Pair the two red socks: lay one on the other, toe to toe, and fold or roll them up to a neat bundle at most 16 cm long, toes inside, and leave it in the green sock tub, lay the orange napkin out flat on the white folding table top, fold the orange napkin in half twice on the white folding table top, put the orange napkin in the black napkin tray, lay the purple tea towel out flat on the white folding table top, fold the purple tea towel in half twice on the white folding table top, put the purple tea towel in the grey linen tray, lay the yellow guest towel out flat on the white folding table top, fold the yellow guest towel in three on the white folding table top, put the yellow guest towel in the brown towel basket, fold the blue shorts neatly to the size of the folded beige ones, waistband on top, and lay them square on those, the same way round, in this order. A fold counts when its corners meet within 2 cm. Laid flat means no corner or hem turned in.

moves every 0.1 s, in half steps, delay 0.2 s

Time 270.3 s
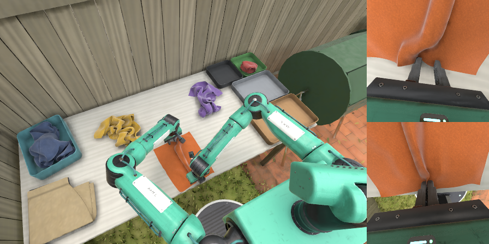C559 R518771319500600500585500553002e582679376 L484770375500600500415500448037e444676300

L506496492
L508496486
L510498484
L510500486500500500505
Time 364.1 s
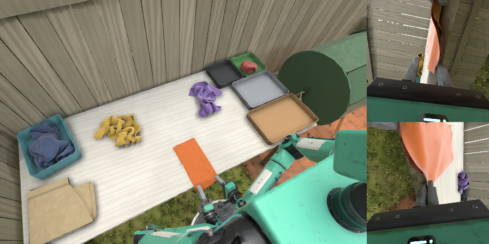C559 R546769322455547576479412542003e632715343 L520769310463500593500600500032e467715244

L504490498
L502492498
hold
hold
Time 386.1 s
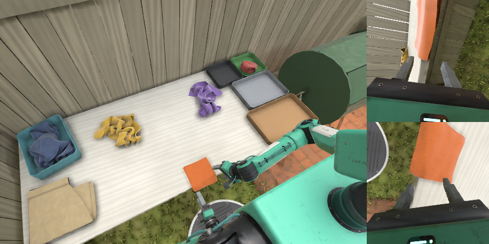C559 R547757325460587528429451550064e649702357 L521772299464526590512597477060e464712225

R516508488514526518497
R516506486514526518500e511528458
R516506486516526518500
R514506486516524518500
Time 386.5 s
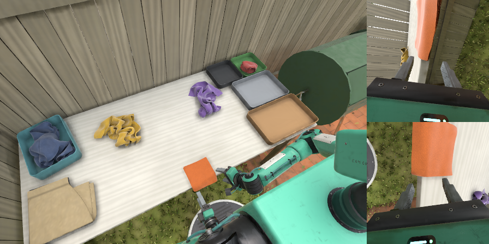C559 R550759323455578544446437557061e654709347 L521772299464526590512597477060e464712226

R514508484516524518500 L502498500500500500503
R508516486520518516500 L502496502498500500500
R500524486526510517496 L504494504494500498496
R494528486530506517500 L504494504494502496500
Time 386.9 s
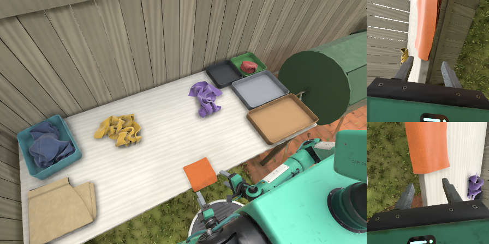C559 R553761320455566560466425557061e655715338 L521772300464526589512597477063e464712226

R492530486532506517500 L504496504494502496500
R492530484532506517500e469522463 L504496504494502496500
R494526488528506517500e469518469 L502494506494502498500
R492520496520504512500 L500498512
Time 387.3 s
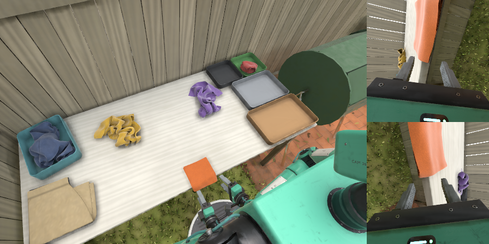C559 R552767317452545575478411540057e653720329 L521771301465531588514595472057e463711226

R488512504510502504503 L498502516502500500500
R486508508504500502500 L496506516504500502500
R488506510504498502497 L496506514504500502500
R494504506
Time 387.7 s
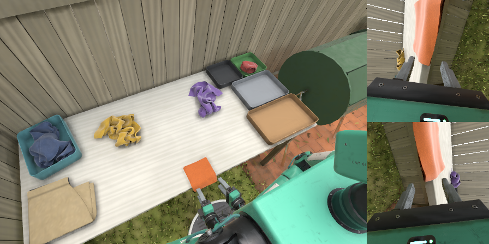C559 R549771317451532581486405529060e647723324 L521771303466532588514595471057e462711227

R498500502500500500500
hold
hold
hold
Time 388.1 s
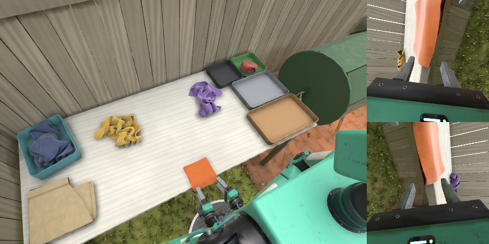C559 R548772318450531581486405528057e645723324 L520772305466531589514595472057e462711228

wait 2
R496498508500500500505 L496498508500500500505
R492498518 L492498518
R488496522 L489498524
R488496522 L489500524
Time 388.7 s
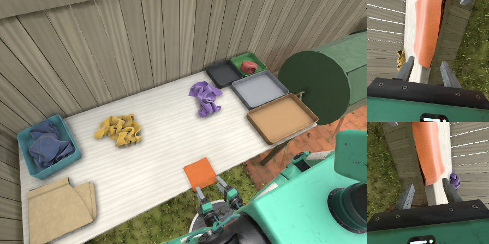C559 R547772320450531581486405528062e645723325 L519772306466531589514595472062e462711228

R488496520 L492500522
R490496518 L492498518
R494494510500500500503 L496494512e496496512
R498492504500500500495 L500490504500500500494e496496510
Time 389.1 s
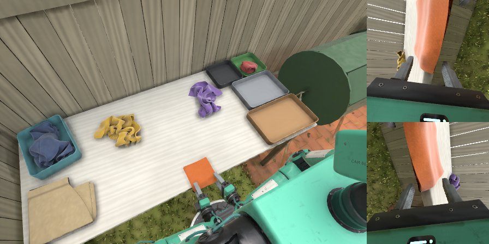C559 R544772324450531581486405528062e644722327 L517772311466531589514595472062e461711230

R500492500 L502490500
R502492498500500500496 L500490496500500502493
R504490494 L502490496
R504492494500500500496 L504492494502500500496
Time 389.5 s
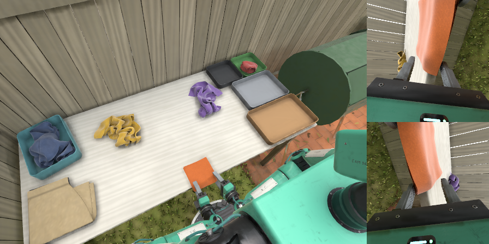C559 R543770325450531581486405528052e644722328 L517770312466531589514595472052e460710231

R504492494 L504494494
R504492494502500500496e498500506 L502494494500500500496
R504492496 L502494494
R502494498500500502496 L502494496500500500496
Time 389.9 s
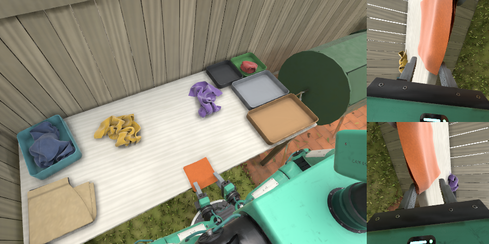C559 R544769324450531581486405528044e645721328 L517769311466530589513595473044e460710231

R502494496 L504492496
R504494494500500500496 L504492496500500500496
R504494496 L504494496
R502496498500500500496 L502494498500500500496
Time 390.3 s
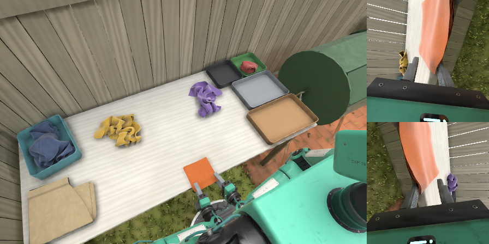C559 R544767324450531581487405528036e644721328 L517768310466531589513595472036e460710230

R500494500 L500494500
R500494500 L500494500
hold
hold
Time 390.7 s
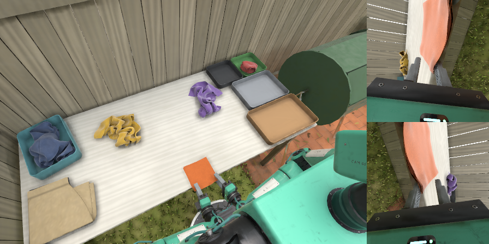C559 R544767324450531581486405528032e645721328 L517767310466531589514595472032e459709230

hold
R502502498500500500492 L502502498500500500492
R502504496500500500484 L502506496500500500484
R502506494 L502508496
R502506494500500500493 L502506496500500502493
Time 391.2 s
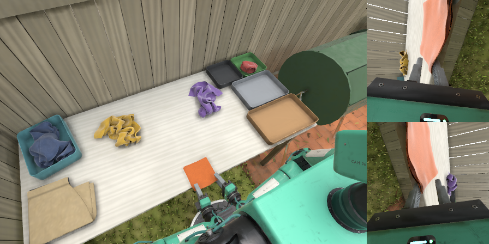C559 R544767324450531581486405528022e645721328 L517767310466531589514595472016e459709230

R502508496 L502506496
R502508498500500500495 L504506498500500500495
R502508496 L504506498
R502506496 L502506496
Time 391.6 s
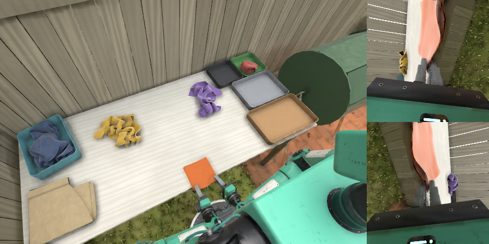C559 R544769323450531581486405528005e644722327 L518769310466531589513595472004e460710230

hold
R502500498 L502500496500500500500
R502498498500500500500
hold
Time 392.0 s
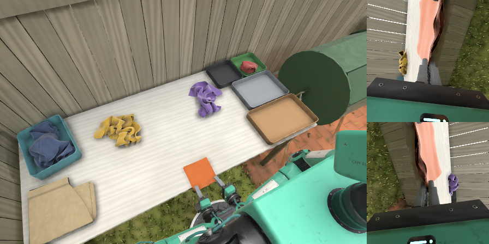C559 R544770322450531581487405528005e644722327 L518770309466530589513595473004e461710230

hold
R500480504490500494500 L500482500488500494500
R500462508480500490500 L500464502478500490500
R498454510476500489500e511484528 L498454508476500487500e466472505
R496456510476500489500 L498456510478500490500
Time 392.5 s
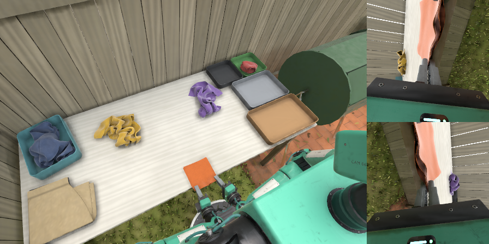C559 R544767323451536580484407532005e645722327 L518767309467536587516593468003e460709229

R498456510476500489500 L496454510476500489500
R498456510476500487500 L496452512476500487500
R492450518476500487500 L492450520474500487500
R487446528474500487500 L485446532474500487500
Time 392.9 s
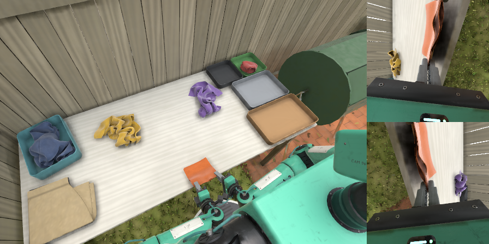C559 R544758325455554571476416548005e647719333 L517758312470553579523584452003e453704230

R483444538472502485500e479482540 L481444538472500487500e467466543
R483444540472502485500e471482541 L481446538472500485500e467466549
R481444538472500487500e469482539 L481444536472500485500
R481444536472500487500 L483444536472500487500
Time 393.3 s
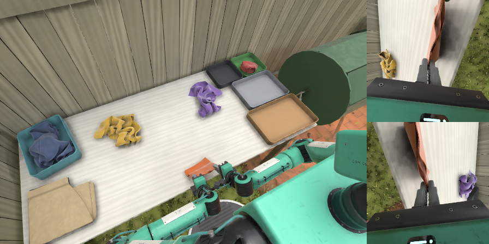C559 R540746332462571559469429564005e645716339 L513746318476570567531571437003e447698236

R479444540474500487500 L483444542474500487500
R477446546478500490500 L481446548476500489500
R477446550478500490500 L477446552478500490500
R475444549478500490500 L477446554478500490500
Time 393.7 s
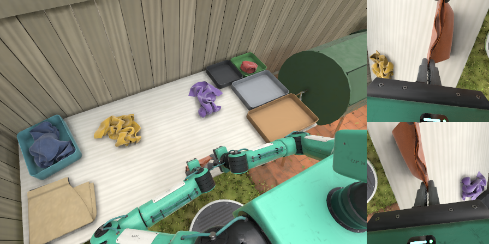C559 R536735340469584544463447576005e638712347 L509735327484584552537554424003e441691246

R475444549480500490500 L477444552478500490500
R477446552480500490500 L477444550480500490500
R477458552484500492500 L477458548484500492500
R475468551488500494500 L479470550488500494500
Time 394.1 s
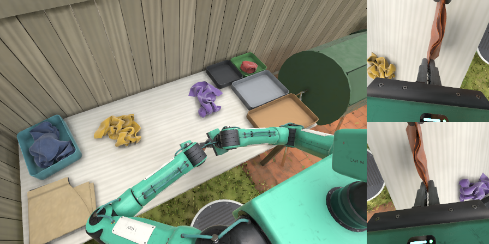C559 R530723352476592530459462583005e629707354 L503723339491592538540538417003e438683258

R475474551490500496500 L477474552490500496500
R479476550490500496500 L477476546490500496500
R487484530 L487484528
hold
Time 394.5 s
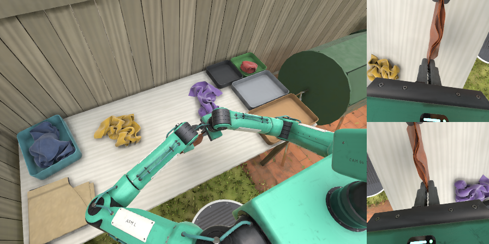C559 R524717363480596521457472586005e621701359 L498717350495596529542528414003e438678266

hold
hold
hold
hold
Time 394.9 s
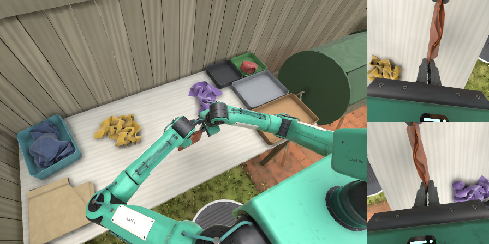C559 R523715365481596520457474586005e619699361 L497715352496596528542527413003e438677269

R502500502 L502500500
L502500500
hold
hold
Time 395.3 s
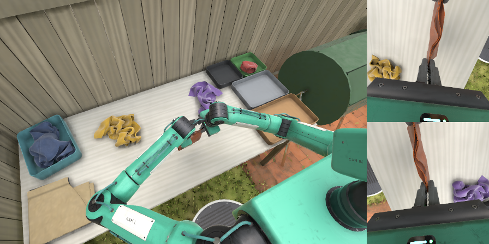C559 R523716366481596519457474587005e619699361 L497716352496596527542526413003e438677269

hold
hold
hold
hold
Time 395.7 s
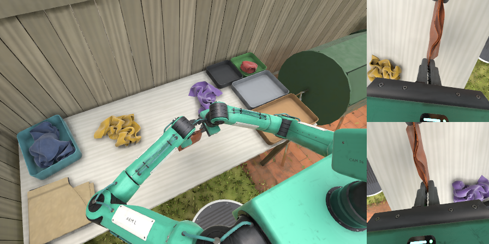C559 R523716366481596520457474587005e619699361 L497716352496596527542527413003e438677269

hold
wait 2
B501497500
B504491500
B509482500
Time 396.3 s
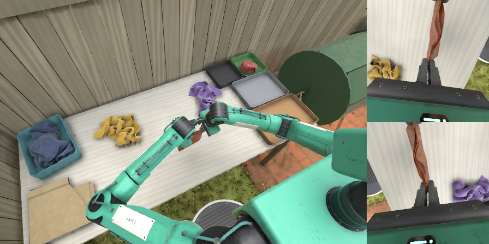C559 R523716366481596520457474587005e619699361 L497716352496596527542527413003e438677269

B514474500
B517466500
B521458500
B524453500
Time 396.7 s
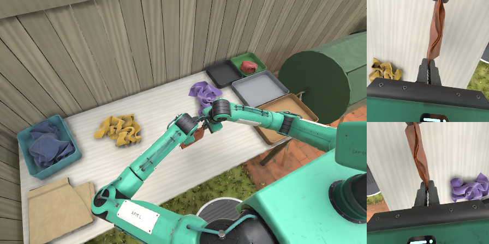C559 R527715371481596520457474586005e624699367 L501716358496596528542527413003e443677275

B527447500
B528443500
B530440500
B531438500
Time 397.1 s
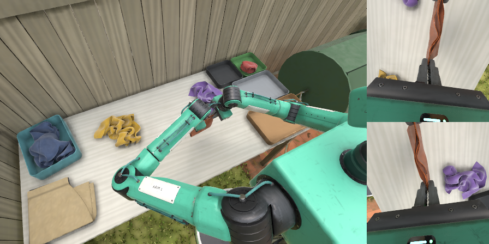C559 R541716389481596520457474587005e637699385 L515716376496596528542527413003e456677293

R504500500 B532437500
B532437500
B530439500
L500498496 B529441500
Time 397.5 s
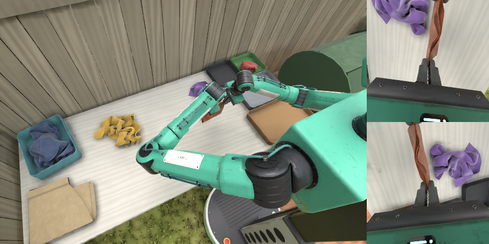C559 R559716413481596520457474586005e655699408 L533716400496596527542527413003e474677316

B527446500
B524452500
B521458500
B518464500
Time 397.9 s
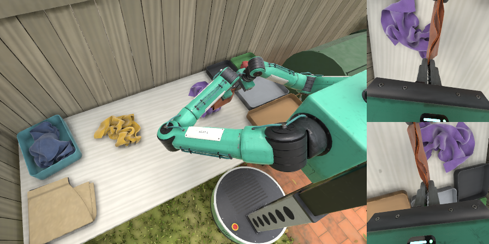C559 R576716435481596519457474587005e672700430 L550716422496596527542527413003e491677338

B514472500
B510481500
L498498496 B506490500
hold
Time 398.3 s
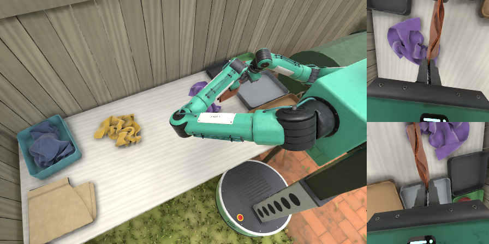C559 R587716449481596519457474587005e683700444 L560716436496596527542526413003e501677352

hold
hold
hold
hold
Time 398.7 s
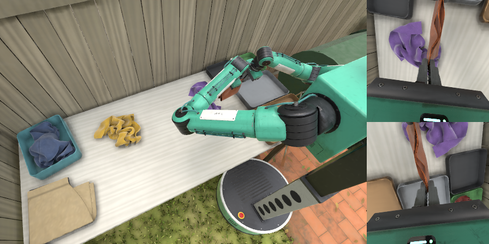C559 R588716451481596519457474586005e684700447 L562716438496596527542527413003e503677354

hold
hold
hold
hold
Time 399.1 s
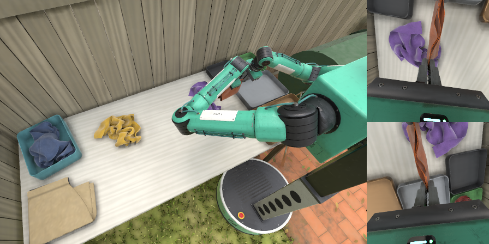C559 R588716452481596519457474586005e684700447 L562716438496596527542526413003e503677354

hold
hold
R504498504 L502498504
R509500538502500502500 L509502538502500502500
R514502574504500502500 L516506574504500502500
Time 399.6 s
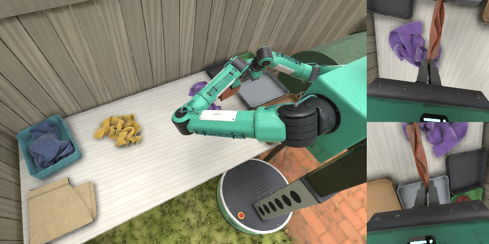C559 R588716451481596520457474586005e684700447 L562716438496596527542527413003e503677354

R516506594506500504500 L520508592506500502500
R514508594506500504500 L516506594506500504500
R514506592506500504500 L514504592508500504500
R514502590506500504500 L512502590508500502500
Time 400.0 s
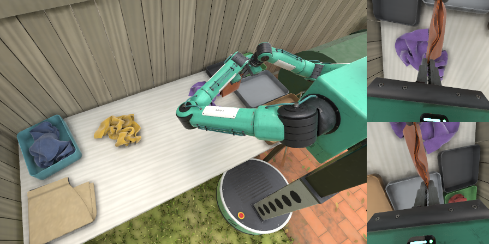C559 R590717465480595522457471586005e689697450 L564717451495595529542529414003e508678364

R516502592508500504500 L512504590508500502500
R516502594 L512504592508500502500
R518504594506500502500 L514504594506500504500
R514506588508500502500 L512504592506500504500
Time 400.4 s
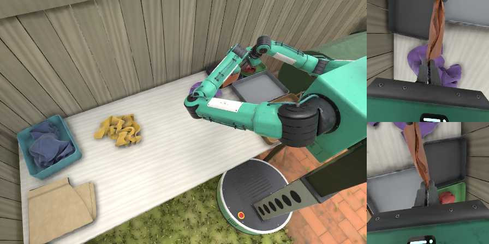C559 R593718485477594526458467584005e693693454 L566719471493594533541533415003e517678377

R504504582508502504500 L504500584508500504500
R494502576508502504500 L494500572510500504500
R488502570508500504500 L489498568510500504500
R486500570508500504500 L488498570508500502500
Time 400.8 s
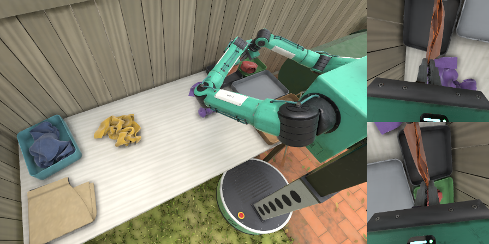C559 R595720505475592530459462583005e695689457 L568720491491592537540537416003e528676389

R486500570508500504500 L488500570508500504500
R489500564508500502500 L491500566508500504500
R493498538506500502500 L495500540
hold
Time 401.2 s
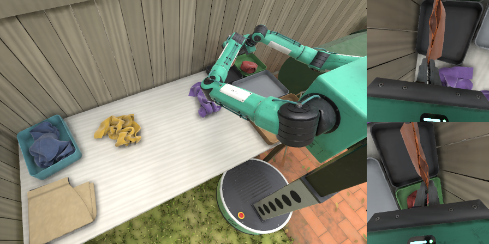C559 R593721521473590535460457581005e690685459 L566721506489590542539543419003e536673397

R500496496 L498494496
L498496494502500500500
hold
hold
